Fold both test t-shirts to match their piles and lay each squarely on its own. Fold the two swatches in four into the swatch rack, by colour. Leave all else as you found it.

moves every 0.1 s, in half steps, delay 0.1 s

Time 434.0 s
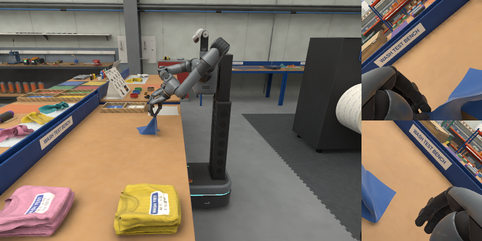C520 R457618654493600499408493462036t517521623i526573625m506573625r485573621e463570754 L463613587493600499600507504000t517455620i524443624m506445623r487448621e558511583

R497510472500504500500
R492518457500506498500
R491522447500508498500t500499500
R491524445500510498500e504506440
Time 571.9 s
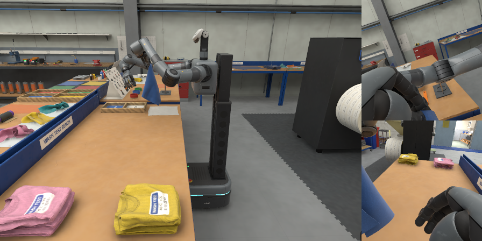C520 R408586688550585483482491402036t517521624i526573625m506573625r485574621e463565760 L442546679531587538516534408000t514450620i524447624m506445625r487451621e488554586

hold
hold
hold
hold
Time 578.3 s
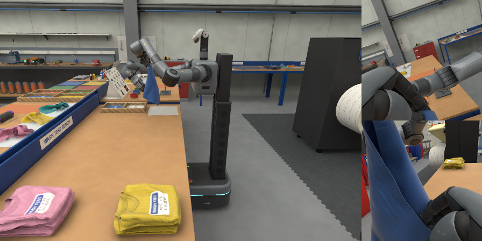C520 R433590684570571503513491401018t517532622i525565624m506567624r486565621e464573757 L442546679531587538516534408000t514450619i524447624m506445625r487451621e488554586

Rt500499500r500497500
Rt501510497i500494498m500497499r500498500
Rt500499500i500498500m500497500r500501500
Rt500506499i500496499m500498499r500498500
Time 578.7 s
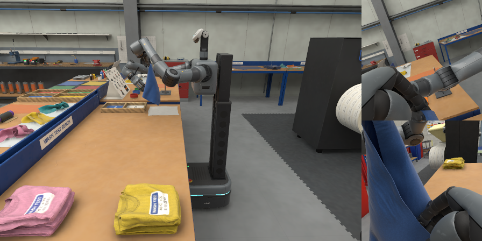C520 R433590684570571503513491401011t518536621i525561623m506565624r486562621e464573757 L442546679531587538516534408000t514450619i524447624m506445625r487451621e488554586

Rt499494502i500503501m500500501r500501500
Rt500501500i500499500m500499500r500497500
Rt501508498i500495499m500497499r500497500
Rt500501501i500498501m500497500
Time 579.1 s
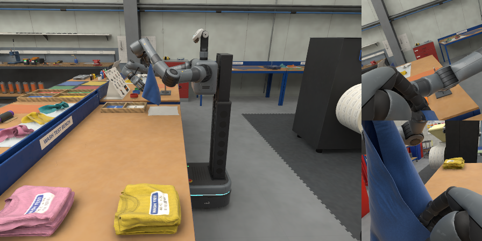C520 R433590684570571503513491401012t517534622i525562624m506564624r486561621e464573757 L442546679531587538516534408000t514450619i524447624m506445625r487451621e488554586

Rt500503500i500499500m500499500r500498500
Rt501513496i499493498m500495499r500497500
Rt500497501i500500501m500498500r500501500
Rt500502499i500498500m500499500r500497500
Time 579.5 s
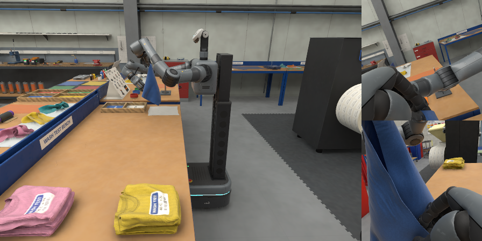C520 R433590684570571503513491401000t517542621i524557624m506559623r486558621e464573757 L442546679531587538516534408000t514450619i524447624m506445625r487451621e488554586

Rt502514495i499490497m500496499r500497500
Rt503527487i499483493m500492497r500496500
Rt504526487i499484493
Rt504526487i499482492m500493497r500498500
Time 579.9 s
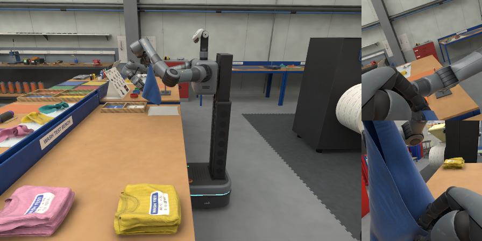C520 R433590684570571503513491401000t516543621i524557624m506557623r487555621e464573757 L442546679531587538516534408000t514450619i524447624m506445625r487451621e488554586

hold
hold
Ri498481492r500499500
hold
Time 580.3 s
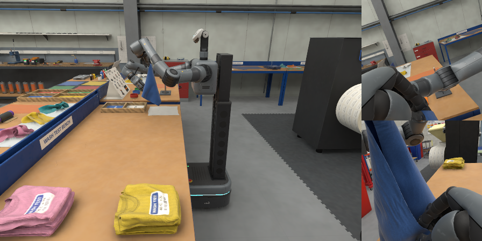C520 R433590684570571503513491401000t515546620i524557624m506557623r487553621e464573757 L442546679531587538516534408000t514450619i524447624m506445625r487451621e488554586

Rm500492497
Rr500499500
Rt506524488
hold
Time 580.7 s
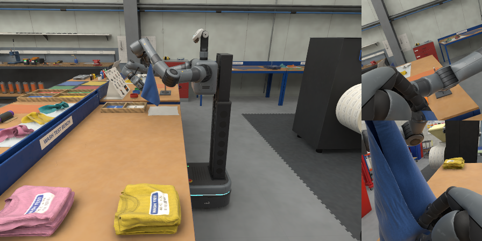C520 R433590684570571503513491401000t514545621i524557625m506557623r487552621e464573757 L442546679531587538516534408000t514450619i524447624m506445625r487451621e488554586

hold
hold
hold
hold
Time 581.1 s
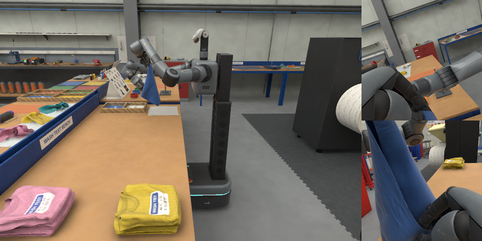C520 R433590684570571503513491401000t514546621i524557625m506557624r487552621e464573757 L442546679531587538516534408000t514450619i524447624m506445625r487451621e488554586

Ri498481491
hold
hold
hold
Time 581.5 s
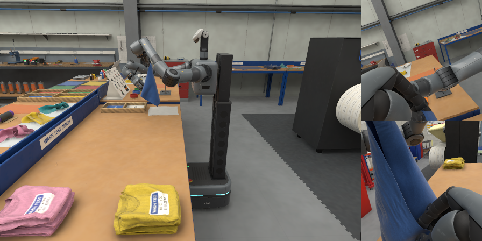C520 R433590684570571503513491401000t514546621i524557625m506557624r487552621e464573757 L442546679531587538516534408000t514450619i524447624m506445625r487451621e488554586

R502498500500506502500 L499500494500496500500
R504496500501512506500 L497502488498494502500
R506494503501518508500 L496504480498490502500
R508492503501522510500 L494506475498486502500
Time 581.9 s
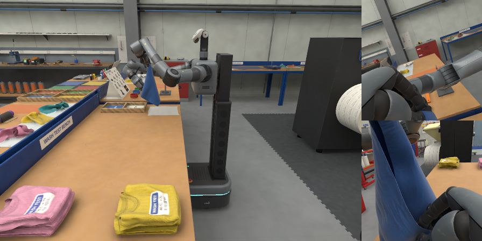C520 R433590684568573499508492401000t514546621i524557625m506557624r487552621e465574760 L442546677529588538519534408000t514450619i524447624m506445625r487451621e489554585

R508492501501524512500 L495508473496484502500
R508494501501524512500 L495508473496484502500
R508494501501524510500 L495508473496484502500
R508492499501524510500 L495508473496484504500e532486477
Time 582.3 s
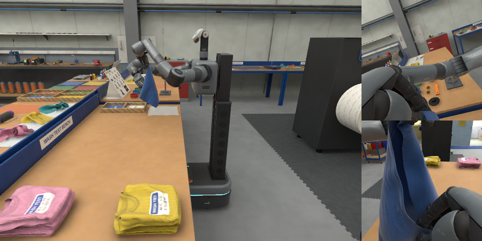C520 R435589684561579489491493401000t514546621i524557624m506557624r487552621e468577770 L440548671524589539530532410000t514450620i524446624m506445625r487451621e494553580

R508492499501524512500 L495510473496484504500
R508494501503524512500 L495510471496484502500
R506494501503524512500 L495510471496484502500
R506494501501526510500e520496540 L495510471496484502500
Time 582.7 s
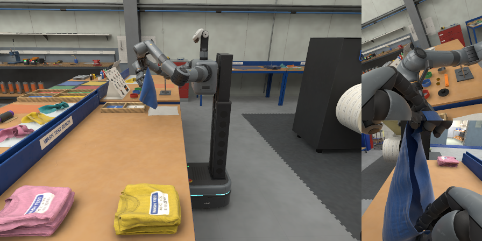C520 R436587683550584480473493404000t514546621i524556624m506557624r487552621e472577779 L439550665517590539540530413000t514450620i524446624m506445625r487451621e501551576

R508494501501526510500 L495512471496486502500
R508494501501524512500 L497512472496486502500
R508492499501524512500 L495512471496484502500
R508492499501524510500 L495512469496484502500
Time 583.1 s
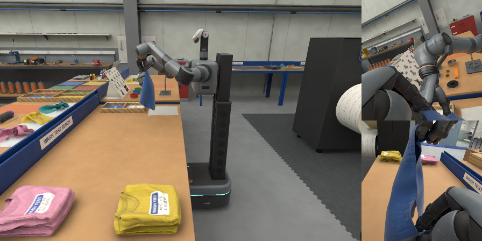C520 R437586683538588472456490411000t514546621i524556624m506557624r487552621e477576787 L438553659512592538549528417000t514450620i524446624m506445625r487451621e508549572

R508494499503524510500 L495512469496484504500
R508494497503524512500 L495512469496484504500
R508492497503524512500 L495514469496484502500
R508492497503524510500 L495512469496484502500
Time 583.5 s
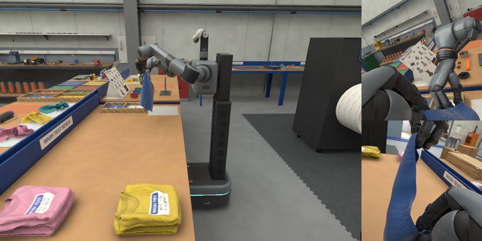C520 R438585682525591468442488420000t514546621i524556624m506557624r487552621e480575792 L436555652505593536558527423000t514450620i524446624m506445625r487451621e516547570

R509492495503524508500 L495514469496484502500
R507492493507524507500 L497514468496482500500
R507494491509524507500 L497514468496482500500
R507494489509524507500 L495514469496482500500
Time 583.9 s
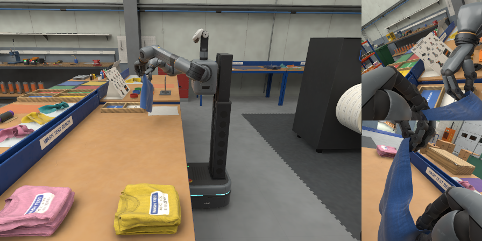C520 R439583681513594468429487431000t514546621i524556624m506557624r487552621e481573794 L435559645501594534568525431000t514450620i524446624m506445625r487451621e523543568

R507494487510524505500 L495514469496482500500
R505492486510526505500 L497516468496482500500
R506492484509526507500 L497518466496482500500
R506492482509524507500 L497516466496480500500
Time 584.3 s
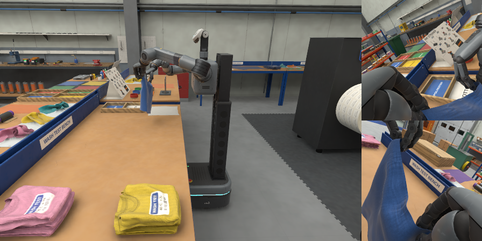C520 R440581678502597474416488447000t514546621i524556624m506557624r487552621e476571789 L434563637496595531577522441000t514450620i524446624m506445625r487451621e533536568

R508494483510524505500 L497518466496482502500
R508494483510524505500 L497520466494482501500
R506492480510524505500 L495518465494482499500
R506492478509524507500 L496518463496482500500
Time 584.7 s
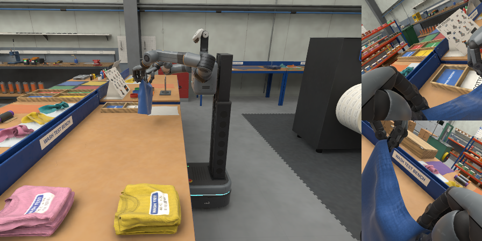C520 R441580674495598481408488462000t514546621i524556624m506557624r487552621e470568780 L433566629492596526585521451000t514450620i524446624m506445625r487451621e539530570

R506492477509526507500e471472445 L498520464496482500500
R506492477510526505500m500491496 L498520464496482500500
R506492477510524505500 L497520466496482500500
R507492475510524505500 L497522466496482500500
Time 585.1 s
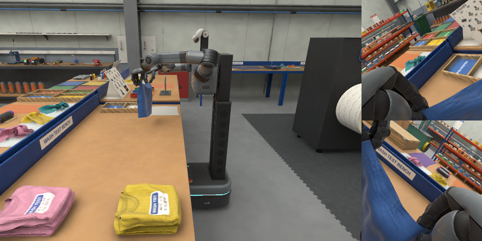C520 R442579670488599488404486478000t514546621i524556624m506557624r487552621e465563771 L433570622489597523590519461000t514450620i524446624m506445625r487451621e542525572

R507492475510524505500e482458438 L498522464496480500500e517484510
R505492474510524505500e485442444 L500520464496482502500
R504492480508520505500e490452455 L501516472496486502500
R503492486506514505500e495466467 L502512482496490500500
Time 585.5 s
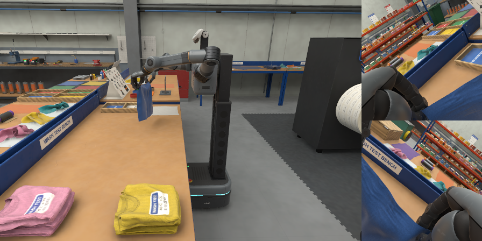C520 R443577665483599498402483494000t514546621i524556624m506557624r487552621e461555758 L432575614486597519594518473000t514450620i524446624m506445625r487451621e546522574

R501496494504506502500e498482484 L501506492498494500500
hold
hold
hold
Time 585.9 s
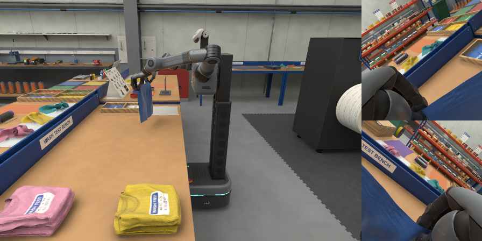C520 R443576664482598501402482498000t514546621i524556624m506557624r487552621e461550753 L432576613486597517595518476000t514450620i524446624m506445625r487451621e547520575

hold
hold
hold
hold
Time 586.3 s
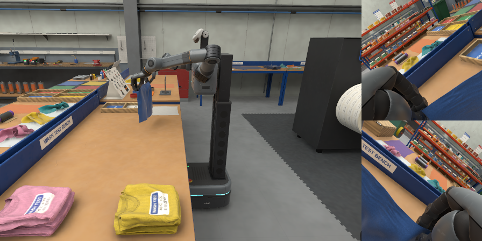C520 R443576664482598501402482498000t514546621i524556624m506557624r487552621e461550754 L432576613486597517595518476000t514450620i524446624m506445625r487451621e547520575

hold
hold
hold
hold
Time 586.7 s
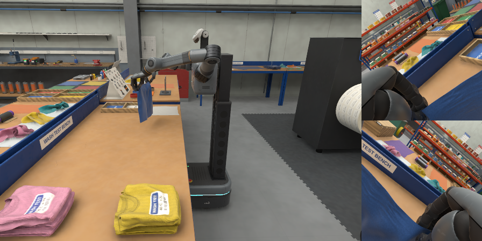C520 R443576664482598501402482498000t514546621i524556624m506557624r487552621e461550754 L432576613486597517595518476000t514450620i524446624m506445625r487451621e547520575

hold
hold
hold
hold
hold
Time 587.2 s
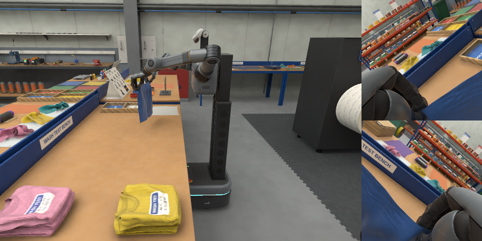C520 R443576664482598501402482498000t514546621i524556624m506557624r487552621e461550754 L432576613486597517595518476000t514450620i524446624m506445625r487451621e547520575

hold
hold
R500502500498498498500e501492506 L498500500500500498500
R500504500496496496500e503486512 L498502498498502496500
R500504504496492496500 L498504498498504496500
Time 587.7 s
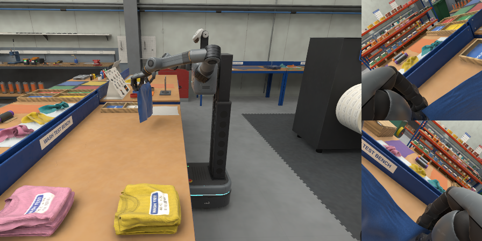C520 R443577664482598500402482497000t514546621i524556624m506557624r487552621e461550754 L432576613486598517595518476000t514450620i524446624m506445625r487451621e546520575

R501504506495488493500e505492529 L498504496498504496500
R501506508493486493500 L498506496499504494500
R501506508493486493500 L498506496499504494500
R499508506493488491500 L496508496499504494500
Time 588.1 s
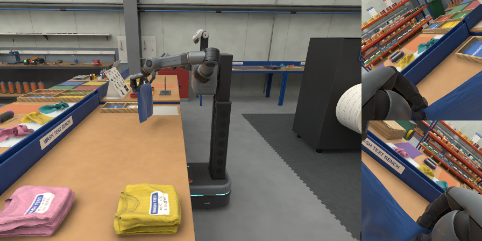C520 R443578664487599495401486490000t514546621i524556624m506557624r487552621e462549760 L432577612491598517595514473000t514450620i524446624m506445625r487451621e545524573

R497508506493488491500 L498508496497504494500
R499508506495488493500 L498506496497504494500
R501506508495488493500 L498504496499504494500
R501506506495490493500 L498504496499504494500
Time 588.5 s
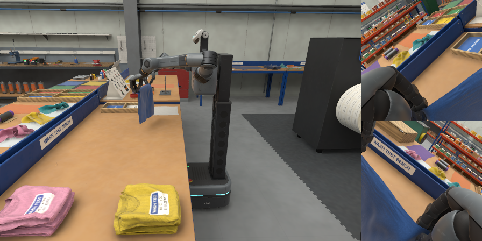C520 R443579665493599489402491482000t514546621i524556624m506557624r487552621e463552766 L431579611496599515595509470000t514450619i524446624m506445625r487451621e542527571

R500506504496492496500
R500502502498496498500
hold
L500500498
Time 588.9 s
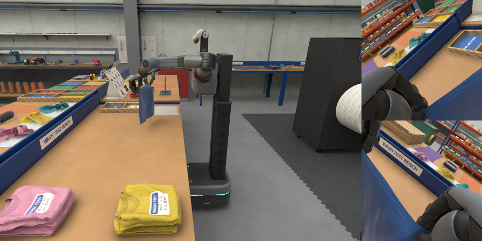C520 R444580666497599486403494476000t514546621i524556624m506557624r487552621e464554769 L431580611499599515595506468000t514450619i524446624m506445625r487451621e540530570

hold
hold
hold
hold
R483500504 L484500502
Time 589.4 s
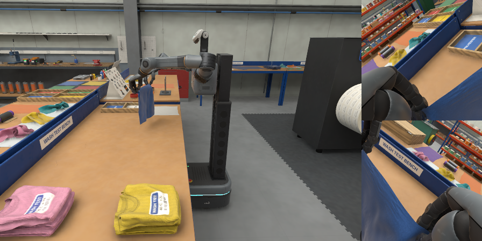C520 R444580666497599486403494476000t514546621i524556624m506557624r487552621e464554769 L431580611499599515595506468000t514450619i524446624m506445625r487451621e540530570

R465500509502504502500 L465502507500500502500
R444500515502506504500 L445504511502500504500
R434502518501506506500 L434502514502498504500
R432502521501506506500e503494510 L432500515502498504500e434564498
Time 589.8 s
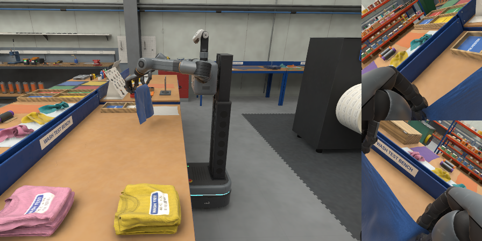C520 R435580668495599487403492478000t514546621i524556624m506557624r487552621e464554770 L423580612497599515594508468000t514450619i524446624m506445625r487451621e533540567

R434500522501508506500 L436498514501498506500e439544506
R440500522503508506500 L443498512501498506500e445538511
R444504521503506506500 L445502513501498506500
R448506517501506506500 L449504511501496506500
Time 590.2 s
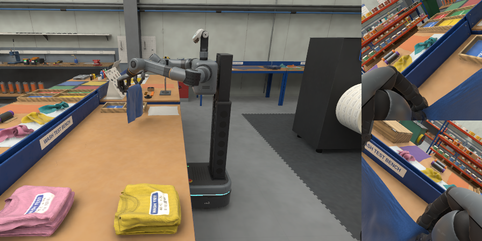C520 R422581672491599489402489483000t514546621i524556624m506557624r487552621e465553771 L409580616494598516595511469000t514450619i524446624m506445625r487451621e519551568

R452508515501508506500 L453506509501496506500
R456508514501506506500 L457506508
R460510514501504506500 L461510508502500504500
R463514512500504504500 L463514506501500506500
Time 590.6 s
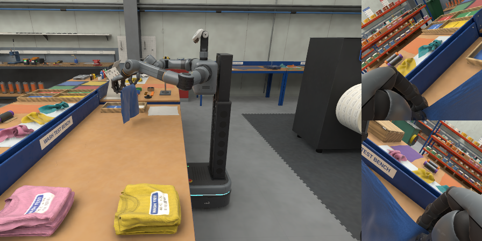C520 R411582674486599490402485486000t514546621i524556624m506557624r487552621e465554771 L399582619491598517595514471000t514450620i524446624m506445625r487451621e509557572

R463516510500504504500 L465518505
R473518507500504504500 L474518503500500504500
R483520504500504504500 L484516500502500504500
R496520504e500504500 L498514498
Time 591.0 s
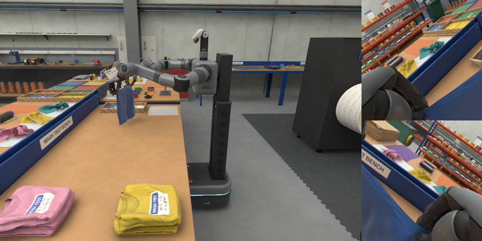C520 R405586676484598490402483489000t514546621i524556624m506557624r487552621e465556771 L392586620488598518594517471000t514450620i524446624m506445625r487451621e503561575

R508518501e502502504 L509516495
R516518498 L517516492
R520520498 L521518490
R522520496 L523518490
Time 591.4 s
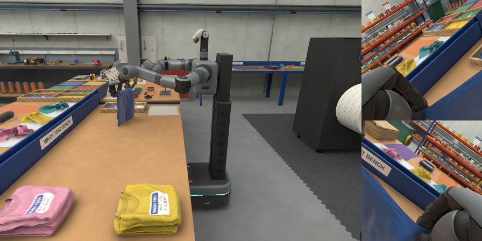C520 R406590675483598490402482489000t514546621i524556624m506557624r487552621e465557771 L394589620487597518594518471000t514450620i524446624m506445625r487451621e505563574

R524522496 L525520490
R526522497 L527522491
R526522497500502498500 L527520491
R529524495 L529522491498500498500
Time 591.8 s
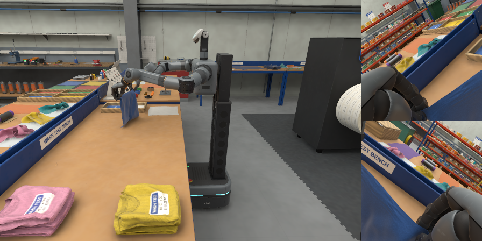C520 R412594674483598490402482489000t514546621i524556624m506557624r487552621e465560771 L399594619487597518594518471000t514450620i524446624m506445625r487451621e510563572

R531524493500500498500 L533522489
R533524495 L535524487500500498500
R535524495500500498500 L535522489500500498500
R537524494e500504498 L535522487
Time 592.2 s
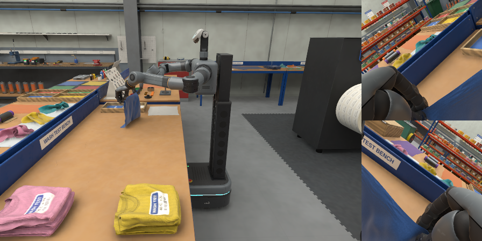C520 R418599673484598490402483490000t514546621i524556624m506557624r487552621e465563771 L406599617488598517594516471000t514450620i524446624m506445625r487451621e516561569

R537524492502500498500e499504494 L536522485500500498500
R533522491502502498500 L536524485
R533526493 L535526487500500498500
R533526493500500498500 L533526489500500496500e527472495
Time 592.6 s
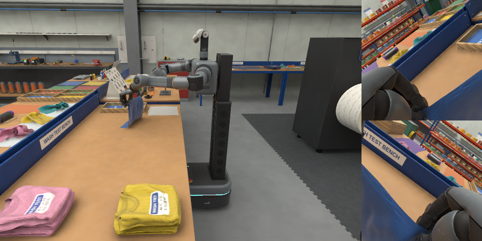C520 R426604670485598491402485490000t514546621i524556624m506557624r487552621e465565770 L413604614489598517594516471000t514450620i524446624m506445625r487451621e523558567

R533526493500500496500 L533524489e527472495
R533526493 L535522489498500498500
R533526493500500498500 L535524489498500498500
R533526495500500498500 L533524489500500496500
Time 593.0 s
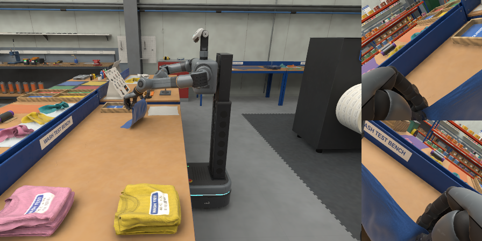C520 R433610669487599491401487490000t514546621i524556624m506557624r487552621e465568768 L420609613491598516595514471000t514450620i524446624m506445625r487451621e529553566

R531526495500500496500 L533524489500500496500
R531526495 L533526491
R531524495502500498500 L533526491498500498500
R533524493502502498500 L533524491498500496500
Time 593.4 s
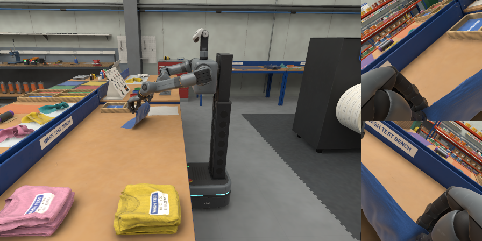C520 R439615667489599491401488489000t514546621i524556624m506557624r487552621e466571767 L427615611493598516595512471000t514450619i524446624m506445625r487451621e533549565

R533522493500502496500 L531522491
R527518495 L527518493
R518514498 L521514494500500498500
R510508501 L512508497
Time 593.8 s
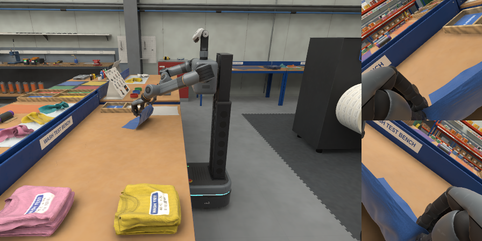C520 R445619665491599491401490490000t514546621i524556624m506557624r487552621e466575764 L432619610494599516595510471000t514450619i524446624m506445625r487451621e537545566

hold
hold
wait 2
R494500503502500498500 L492498501498502496500
R485502507503502494500e496490504 L482500504499502494500
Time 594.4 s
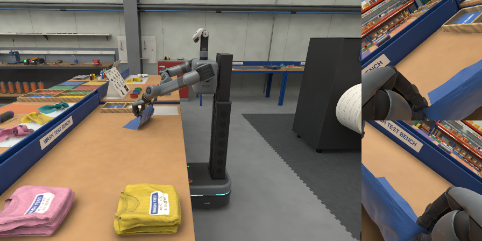C520 R446620665491599491401490490000t514546621i524556624m506557624r487552621e466576764 L433620609495599516595510471000t514450619i524446624m506445625r487451621e537544566

R475504510503504492500 L471502509499502492500
R467506513503506490500 L463502512497502490500
R466508515503506488500 L460500516495504489500
R468510515503506488500r500499500 L462504516495504489500
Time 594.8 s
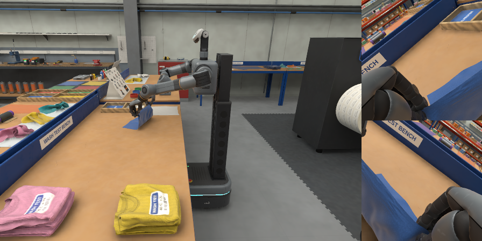C520 R442621667497600493400496492000t514546621i524556624m506557624r487552621e466574765 L427620611501599514595504469000t514450619i524446624m506445625r487451621e531554565

R471512513503506488500 L462508514497504490500
R471512511503506490500 L465510511497504490500
R473514511503504488500 L467512511495504489500
R473516511503504486500 L467514511495502487500
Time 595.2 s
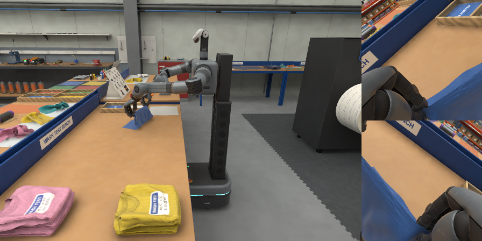C520 R435623669505600495400505496000t514546621i524556624m506557624r487551621e466574765 L420622615509599511594495466000t514450619i524446624m506445625r487451621e521564568

R475520512501506486500 L469520511495502487500
R477526510501506486500 L469526511495502487500
R479528510501506486500 L471528511495502487500
R479530510501506486500e499502494 L473530509493502487500
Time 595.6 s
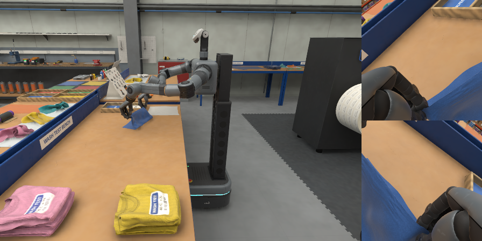C520 R430628671517599496401517500000t514546621i524556624m506556624r487551621e466575764 L412627617520598507592483465000t514450619i524446624m506445625r487451621e507572575

R481532510501506486500 L473530509493502487500
R481534510503504486500 L473532511495502487500
R481534510503504486500 L477534510495502487500
R483532510501504486500 L479534508493502487500
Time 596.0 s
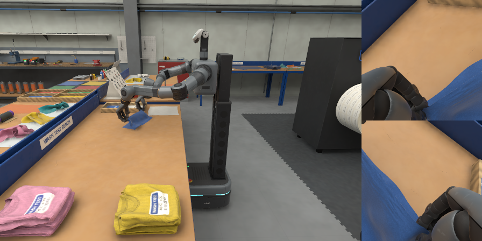C520 R426634673526597497403526503000t514546621i524556624m506556624r487551621e466576762 L407633619529596503590474464000t514450619i524446624m506445625r487451621e499575580

R483532508502504484500 L479534508493502487500
R483534506504504484500 L481532508495502487500
R487528507503504488500 L485526505495502489500
R493522505503504492500 L490520503497500494500
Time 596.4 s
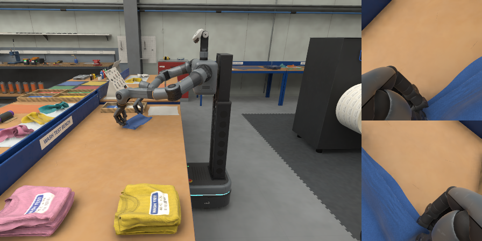C520 R422641674537593497407537506000t514546621i524556624m506556624r487551621e466578759 L403641621539592499586463464000t514450619i524446624m506445625r487451621e490578589

R498512504500502496500 L494510501498500498500
hold
hold
hold
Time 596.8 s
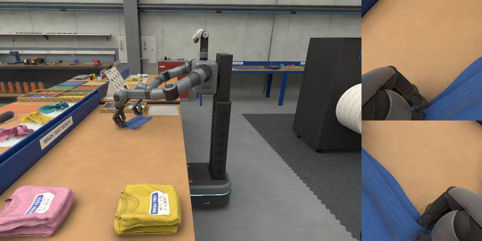C520 R422644675540592497409540508000t514546621i524556624m506556624r487551621e466579757 L402644622542591497584460464000t514450619i524446624m506445625r487451621e487579592

R498500504i498481492
R496500504t505515493i499486495m500494498r500502500 L496498500t505488494i499513494m500508496r500498500
R493498505t504499500i500497499m500501500r499507500 L494496501t503505501i500501498m500500498r499493500
R491498505t503490503i500502500m500502501r499507500 L492494501t502512504i500498500m500499499r499493500
